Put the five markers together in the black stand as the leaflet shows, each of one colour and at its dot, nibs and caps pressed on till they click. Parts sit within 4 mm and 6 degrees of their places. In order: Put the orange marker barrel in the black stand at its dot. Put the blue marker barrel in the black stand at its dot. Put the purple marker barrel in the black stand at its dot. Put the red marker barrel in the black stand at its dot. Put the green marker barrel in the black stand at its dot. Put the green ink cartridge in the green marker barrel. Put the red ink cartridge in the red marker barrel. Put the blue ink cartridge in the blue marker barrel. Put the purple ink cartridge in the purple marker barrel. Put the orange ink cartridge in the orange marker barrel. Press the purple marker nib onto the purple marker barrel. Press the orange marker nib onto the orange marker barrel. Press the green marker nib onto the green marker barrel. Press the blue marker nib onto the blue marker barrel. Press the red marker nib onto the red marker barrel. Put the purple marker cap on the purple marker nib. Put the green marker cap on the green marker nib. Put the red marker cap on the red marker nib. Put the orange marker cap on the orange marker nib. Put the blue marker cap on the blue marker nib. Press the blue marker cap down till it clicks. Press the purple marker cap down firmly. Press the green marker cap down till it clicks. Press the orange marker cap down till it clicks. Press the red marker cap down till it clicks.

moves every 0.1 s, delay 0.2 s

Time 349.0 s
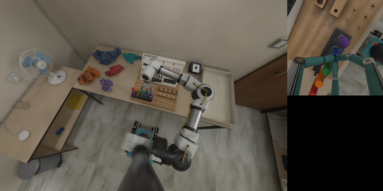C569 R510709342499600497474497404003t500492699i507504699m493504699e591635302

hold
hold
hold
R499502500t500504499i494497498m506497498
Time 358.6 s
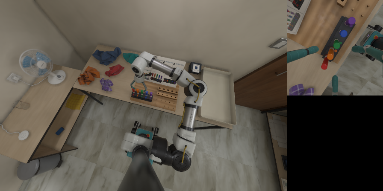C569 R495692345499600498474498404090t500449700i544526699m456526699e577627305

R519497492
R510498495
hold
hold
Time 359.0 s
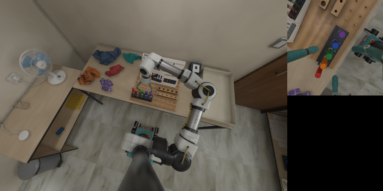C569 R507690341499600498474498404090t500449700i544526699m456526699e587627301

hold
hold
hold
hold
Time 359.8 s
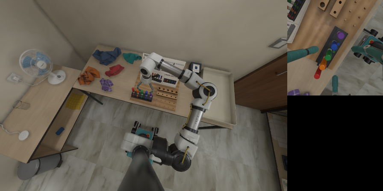C569 R508690340499600497474497404090t500449700i544526699m456526699e588627301

hold
hold
hold
hold
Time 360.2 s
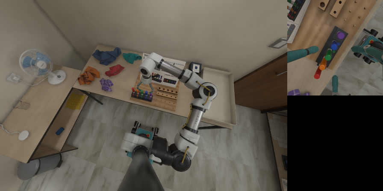C569 R508690340499600497474497404090t500449700i544526699m456526699e588627301

done
